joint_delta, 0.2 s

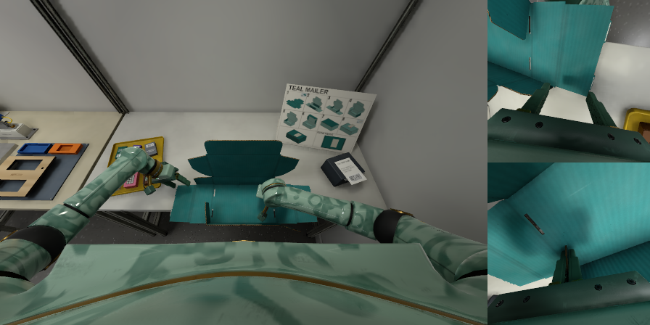R joints 27 25 -75 97 40 -94 116, 353 -113 877, 34 -9 -94, 27 96 1, 2. L joints 18 39 -32 82 92 -87 35, 392 268 907, 0 -42 -91, 7 91 -42, 70. Torso joints 522. Base. Head 0 57. Camera 89 0 1546, 54 0 -84, 0 -100 0

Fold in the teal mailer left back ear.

R501496493480494522489498 L546472496432507492507500 B500500500
